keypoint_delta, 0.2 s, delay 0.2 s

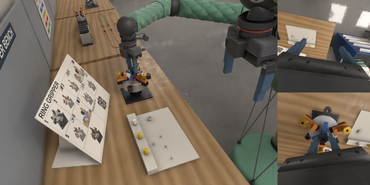R -83 531 891, 0 100 0, 64 0 -77, 35. L 216 310 419, 0 100 0, 24 0 -97, 110. Camera 686, -6 61 79, 99 10 0

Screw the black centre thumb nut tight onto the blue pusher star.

R500500500522500474476500526 L500500500
